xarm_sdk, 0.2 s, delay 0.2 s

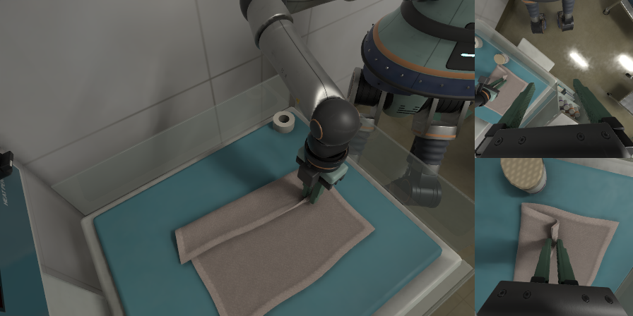R 488 -308 29, -1 -1 -100, 64 77 -2, 10. L 411 -8 304, 0 0 -100, 0 100 0, 80. Camera 791 -361 573, -55 -18 -81, -21 97 -7
right.set_servo_cartesian([487.7, -307.5, 29.0, -179.0, -0.1, 140.5])
right.set_gripper_position(111)
left.set_servo_cartesian([410.7, -8.3, 304.2, -180.0, 0.0, -179.9])
left.set_gripper_position(850)

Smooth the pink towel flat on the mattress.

right.set_servo_cartesian([488.1, -307.6, 33.6, -179.2, 0.0, 140.5])
right.set_gripper_position(339)
left.set_servo_cartesian([410.8, -8.1, 304.0, -180.0, 0.0, -179.9])
